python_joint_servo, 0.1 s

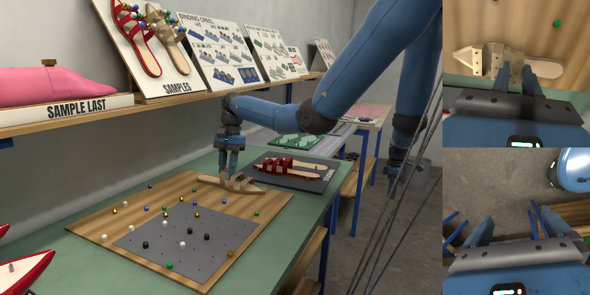R joints 86 0 70 0 -70 -86, 102 -539 680, 0 0 -100, 0 100 0, 94. L joints -20 29 67 -9 -99 -71, 574 75 883, 0 17 -99, 100 1 0, 27. Torso joints 745. Base. Camera 82 894 1243, 51 -81 -28, -85 -53 0
right.servo_j([1.504, 0.002, 1.221, 0.000, -1.223, -1.504])
right.gripper.move(0.094)
left.servo_j([-0.347, 0.500, 1.170, -0.163, -1.729, -1.239])
left.gripper.move(0.027)
torso.move(0.745)
base.move(0.000, 0.000, 0.000)

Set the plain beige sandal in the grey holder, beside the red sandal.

left.gripper.move(0.000)
